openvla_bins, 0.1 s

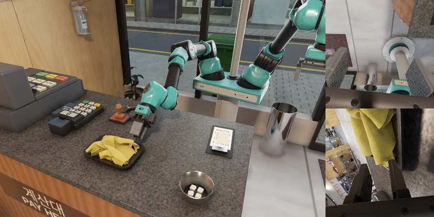R -100 98 829, -34 87 -36, 23 45 86, 29. L 513 -99 719, 1 87 50, -83 -27 48, 94. Camera 1423, -1 -87 -50

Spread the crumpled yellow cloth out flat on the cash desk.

127 133 127 125 129 129 80 128 128 128 128 128 128 255
